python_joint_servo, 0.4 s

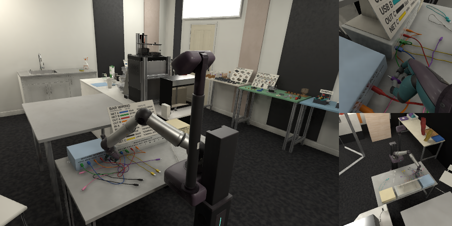R joints -41 61 -7 70 144 -48 -21, 633 288 34, 44 28 -86, 9 -96 -26, 0, tips 19 36 107, 18 56 108, 6 45 62, -10 43 55, -22 42 51. Torso joints 704. Base. Camera -656 796 901, 73 -59 -34, -62 -78 4
arm.servo_j([-0.713, 1.073, -0.130, 1.227, 2.520, -0.830, -0.366])
arm.gripper.move(0.000)
arm.move_thumb(0.019, 0.036, 0.107)
arm.move_index(0.018, 0.056, 0.108)
arm.move_middle(0.006, 0.045, 0.062)
arm.move_ring(-0.010, 0.043, 0.055)
arm.move_little(-0.022, 0.042, 0.051)
torso.move(0.704)
base.move(0.000, 0.000, 0.000)

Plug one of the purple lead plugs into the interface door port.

arm.servo_j([-0.671, 1.080, -0.083, 1.180, 2.537, -0.882, -0.429])
arm.move_thumb(0.020, 0.044, 0.102)
arm.move_index(0.021, 0.048, 0.104)
arm.move_middle(0.006, 0.044, 0.063)
arm.move_ring(-0.010, 0.044, 0.055)
